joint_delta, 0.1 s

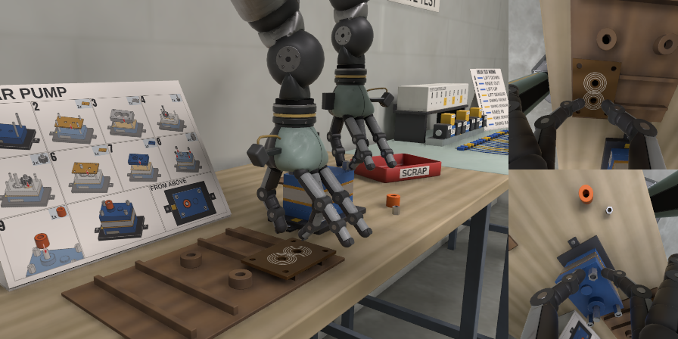R joints 93 12 -124 107 -57 -7 27, 415 -45 112, 0 0 -100, -91 42 0, 23, tips 0 -21 145, 23 103 129, 0 19 146, -23 103 129. L joints 80 47 -123 121 -58 -26 -22, 343 229 66, 0 0 -100, 100 -1 0, 23, tips 0 21 145, 23 -103 129, 0 -20 146, -23 -103 129. Torso joints 926. Base. Camera -32 738 287, 65 -73 -21, -75 -66 -1

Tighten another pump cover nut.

R518489478501525512234500t500500500i500500500m500500500r500500500 L501500500501499500501499t500500500i500500500m500500500r500500500 B500500500
